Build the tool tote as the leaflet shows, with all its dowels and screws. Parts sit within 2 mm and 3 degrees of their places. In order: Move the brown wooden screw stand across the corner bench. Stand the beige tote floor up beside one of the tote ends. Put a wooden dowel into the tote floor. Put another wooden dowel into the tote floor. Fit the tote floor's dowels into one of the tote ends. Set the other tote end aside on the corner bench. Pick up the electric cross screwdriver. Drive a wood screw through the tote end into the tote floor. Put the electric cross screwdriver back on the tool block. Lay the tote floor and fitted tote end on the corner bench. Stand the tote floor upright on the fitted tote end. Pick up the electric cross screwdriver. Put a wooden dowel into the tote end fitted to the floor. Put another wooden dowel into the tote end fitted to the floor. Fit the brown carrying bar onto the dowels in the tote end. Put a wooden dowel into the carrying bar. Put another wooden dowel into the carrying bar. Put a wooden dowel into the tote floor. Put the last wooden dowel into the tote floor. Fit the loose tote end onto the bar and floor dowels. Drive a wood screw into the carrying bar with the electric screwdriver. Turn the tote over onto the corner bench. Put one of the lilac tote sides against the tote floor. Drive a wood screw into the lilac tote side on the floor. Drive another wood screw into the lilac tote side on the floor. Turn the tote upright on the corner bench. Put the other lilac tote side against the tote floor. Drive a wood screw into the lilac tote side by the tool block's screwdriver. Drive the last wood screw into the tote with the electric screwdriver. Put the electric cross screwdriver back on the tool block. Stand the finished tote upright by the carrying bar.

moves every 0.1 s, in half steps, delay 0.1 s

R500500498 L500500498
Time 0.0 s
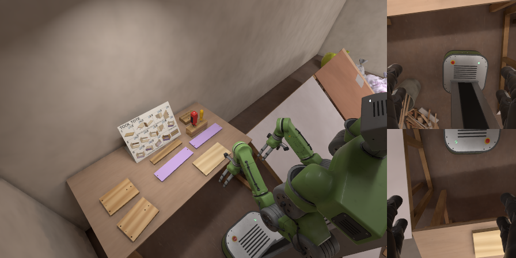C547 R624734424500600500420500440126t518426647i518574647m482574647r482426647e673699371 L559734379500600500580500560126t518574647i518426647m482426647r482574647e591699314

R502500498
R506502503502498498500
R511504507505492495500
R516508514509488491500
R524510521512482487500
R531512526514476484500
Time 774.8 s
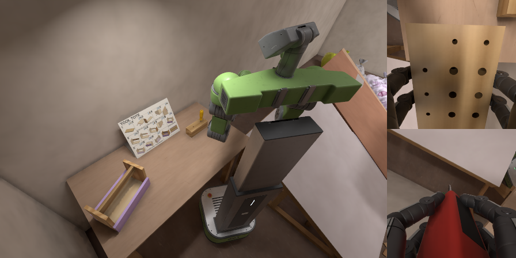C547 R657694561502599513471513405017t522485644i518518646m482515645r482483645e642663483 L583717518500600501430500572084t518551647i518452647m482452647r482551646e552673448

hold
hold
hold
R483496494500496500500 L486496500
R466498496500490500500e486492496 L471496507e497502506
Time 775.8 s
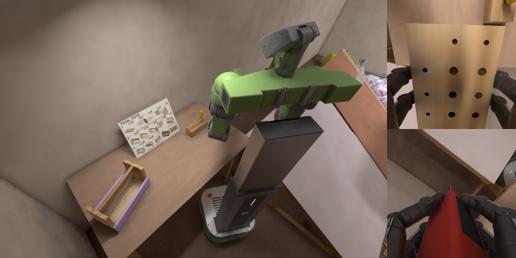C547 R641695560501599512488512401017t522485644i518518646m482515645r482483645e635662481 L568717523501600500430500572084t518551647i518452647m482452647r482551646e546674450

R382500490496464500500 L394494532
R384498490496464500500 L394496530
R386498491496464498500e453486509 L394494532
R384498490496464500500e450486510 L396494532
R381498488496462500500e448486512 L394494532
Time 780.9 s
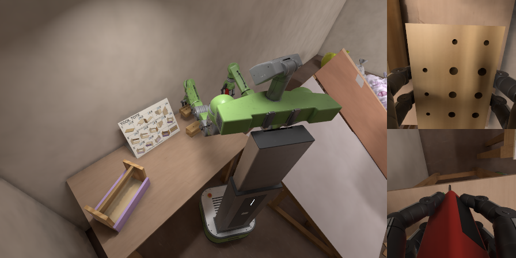C547 R570724555498600503562503422017t522485644i518518646m482515645r482483645e603684487 L492760548501600500430500571084t518551647i518452647m482452647r482551646e515700473

L500576496
L502560496
L502542496
L502524496
L502512496
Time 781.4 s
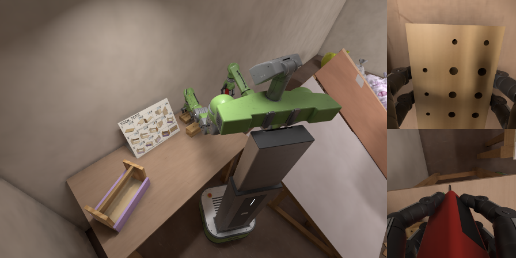C547 R570724555498600503562503422017t522485644i518518646m482515645r482483645e603684487 L492779548500600500430500571084t518551647i518452647m482452647r482551646e514704474

hold
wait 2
L502500496t500486500i500523498m500523498r500475499
Lt500501500i500500501m500500501r500500501
Li500499500m500499500r500501500
Lt500501500i500499500m500499500r500501500
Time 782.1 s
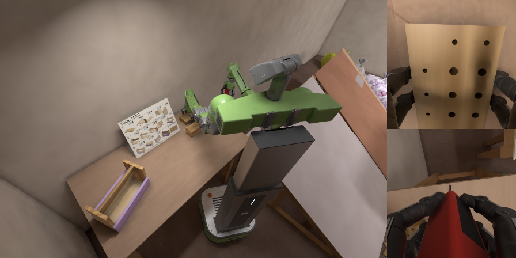C547 R570724555498600503562503422017t522485644i518518646m482515645r482483645e603684487 L492780548500600500430500571085t518552647i518451647m482451647r482552647e514704474

Lt500501500i500499500m500499500r500501500
Lt500502500i500498500m500498500r500502500
Lt500508500i500490500m500490500r500508500
Li500490500m500490500r500509500
Lr500506500
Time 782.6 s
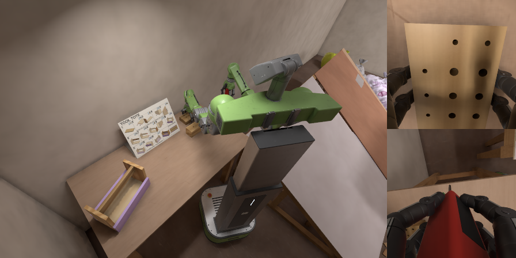C547 R570724555498600503562503422017t522485644i518518646m482515645r482483645e603684487 L492781548500600500430500571091t518555647i518448647m482448647r482555647e514705474

Lt500501500r500501500
hold
hold
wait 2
L500494496
L500492496
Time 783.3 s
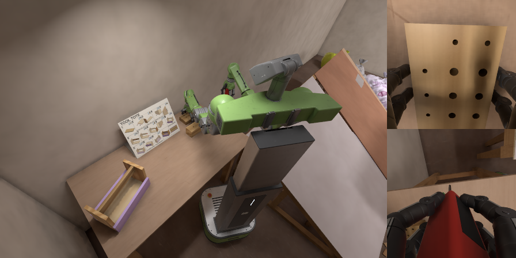C547 R570724555498600503562503422017t522485644i518518646m482515645r482483645e603684487 L492781548500600501430500571106t518561647i518439647m482439647r482561647e514705474

L502480496
L502462496
L500436498
L500416498
L502398498
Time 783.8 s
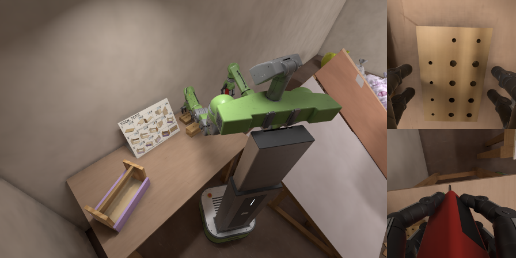C547 R570724555498600503562503422017t522485644i518518646m482515645r482483645e603684487 L492771548500600501430499571106t518561647i518439647m482439647r482561647e515704473

L502386498
R499498490502498500500 L498378496500500500500
R493502475502496500500 L495372491502498502500
R482506450504490502500 L490376483505496505500
R471510420506484503500 L481380472511492507500
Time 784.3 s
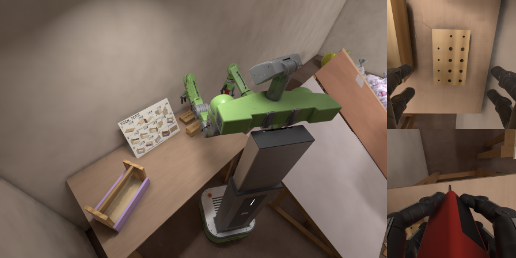C547 R568725553498600503564504423017t522485644i518518646m482515645r482483645e603685485 L491742547498600503429497570106t518561647i518439647m482439647r482561647e515695472

R462514397506478503500 L473384459517488510500
R455516384505474505500 L464386449520484514500
R449518383505472505500 L455398440522484517500
R443518387504472504500 L445414433520484514500
R434514394502470502500 L436432426519486512500
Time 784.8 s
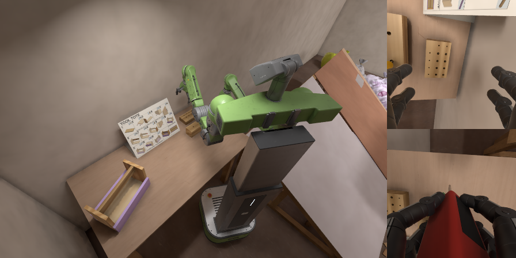C547 R558729529493599509576511437017t522485644i518518646m482515645r482483645e605696466 L483716538487597518423479561106t518561647i518439647m482439647r482561647e515691462

R427510399500470502500 L427448417517488512500
R421506404498468500500 L422458410515488512500
R414500411498466500500i500451465m500454465r500548463 L418458408515488512500
R404490428496466498500 L422460412515488510500
R393484447495464493500 L429464419513490510500
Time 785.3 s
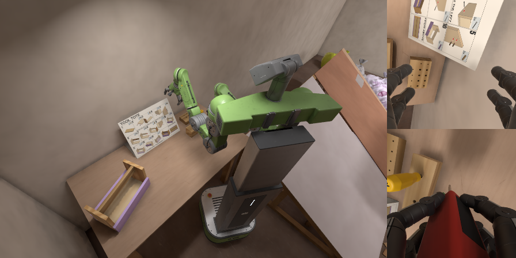C547 R536731502490599507592512463017t522485644i518518646m482515645r482483645e600699454 L461701515473591533421460546106t518561647i518439647m482439647r482561647e511694447

R393482469493464491500 L443470435511492509500
R398484492493468491500 L461478453507494507500
R411490518493474493500 L481488474
R425494538495480493500 L495494489500498502500
R444500546496486496500 L502496496
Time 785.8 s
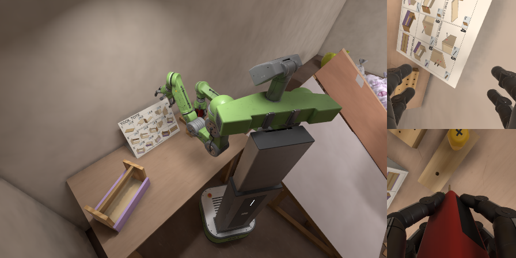C547 R510729498499600499599501489017t522485644i518518646m482515645r482483645e578687460 L450695502467586538421453538106t518561647i518439647m482439647r482561647e507696439

R463506540498492498500
R479510528500496498500
R492508515
R499504506502500502500
R504502500
